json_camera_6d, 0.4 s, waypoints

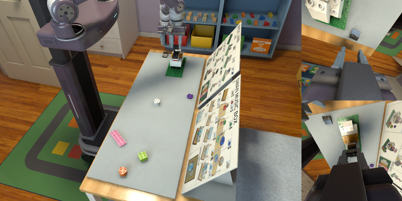R 141 -304 1309, 7 72 69, 97 12 -22, 31. L 96 -361 1481, 5 71 70, -99 -4 12, 40. Base. Camera 873, -6 -71 -70
{"right": {"position": [0.141, -0.304, 1.309], "rotation": [0.244, -0.687, 0.685, 0.968, 0.123, -0.221], "gripper": 0.031}, "left": {"position": [0.096, -0.361, 1.481], "rotation": [-0.113, 0.701, -0.704, -0.992, -0.043, 0.117], "gripper": 0.040}, "base": [0.000, 0.000, 0.000]}

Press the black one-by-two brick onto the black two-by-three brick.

{"right": {"position": [0.140, -0.302, 1.309], "rotation": [0.243, -0.688, 0.684, 0.968, 0.122, -0.221], "gripper": 0.000}, "left": {"position": [0.096, -0.360, 1.480], "rotation": [-0.113, 0.701, -0.704, -0.992, -0.043, 0.116], "gripper": 0.040}, "base": [0.000, 0.000, 0.000]}
